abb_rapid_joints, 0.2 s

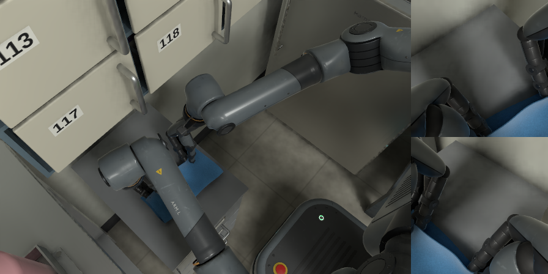R joints 57 13 -71 75 56 -66 69, 520 144 657, -50 21 -84, 87 16 -47, 0, tips 16 37 124, 24 53 125, 6 54 125, -13 51 121. L joints 16 22 -9 93 31 -96 18, 522 259 657, -50 -14 -85, -86 5 50, 1, tips 16 -34 125, 24 -50 125, 6 -53 126, -13 -50 121. Torso joints 527. Camera 233 379 1516, 31 -32 -90, -73 -68 -1
T_ROB_R: MoveAbsJ [56.5,12.7,-70.8,74.7,55.7,-66.2,69.5], vmax, fine, tool0;
T_ROB_R: g_MoveTo 0.0;
T_ROB_R: Set_thumb [16.1,37.2,124.3];
T_ROB_R: Set_index [23.9,52.6,125.5];
T_ROB_R: Set_middle [5.6,54.0,125.2];
T_ROB_R: Set_ring [-12.9,50.7,121.4];
T_ROB_L: MoveAbsJ [15.8,22.0,-8.8,93.4,31.2,-95.8,17.7], vmax, fine, tool0;
T_ROB_L: g_MoveTo 0.8;
T_ROB_L: Set_thumb [16.3,-34.4,125.1];
T_ROB_L: Set_index [23.7,-50.2,124.8];
T_ROB_L: Set_middle [5.6,-53.1,125.5];
T_ROB_L: Set_ring [-12.9,-50.5,121.3];
Set_torso [527.2];

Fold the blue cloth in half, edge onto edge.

T_ROB_R: MoveAbsJ [56.6,12.8,-70.7,74.9,55.7,-66.4,69.5], vmax, fine, tool0;
T_ROB_R: g_MoveTo 31.8;
T_ROB_R: Set_thumb [16.8,20.9,123.7];
T_ROB_R: Set_index [26.0,71.5,125.0];
T_ROB_R: Set_middle [5.6,70.0,124.3];
T_ROB_R: Set_ring [-14.7,72.7,121.1];
T_ROB_L: MoveAbsJ [16.0,22.0,-8.8,93.5,31.2,-96.1,17.9], vmax, fine, tool0;
T_ROB_L: g_MoveTo 31.0;
T_ROB_L: Set_thumb [16.9,-20.8,123.5];
T_ROB_L: Set_index [25.8,-70.5,125.4];
T_ROB_L: Set_middle [5.6,-69.7,124.5];
T_ROB_L: Set_ring [-14.7,-72.5,121.0];
